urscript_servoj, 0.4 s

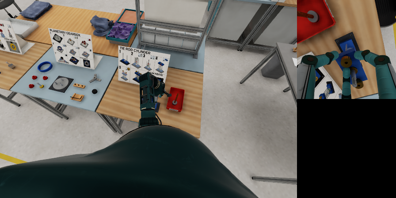R joints -15 26 73 -38 -85 -110, 545 56 957, 0 -1 -100, -55 84 0, 41, tips 0 -29 153, 25 14 152, -25 14 153. Torso joints 842. Base. Camera 95 14 1720, 48 11 -87, 21 -98 0
servoj([-0.2653, 0.4455, 1.2747, -0.6650, -1.4902, -1.9115])
rq_move(184)
set_thumb([0.000, -0.029, 0.153])
set_index([0.025, 0.014, 0.152])
set_middle([-0.025, 0.014, 0.153])
set_torso([0.842])
set_base([0.000, 0.000, 0.0000])

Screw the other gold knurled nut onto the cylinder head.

servoj([-0.2678, 0.4463, 1.2715, -0.6683, -1.4887, -1.9082])
rq_move(204)
set_thumb([0.000, -0.021, 0.153])
set_index([0.018, 0.011, 0.153])
set_middle([-0.018, 0.010, 0.153])
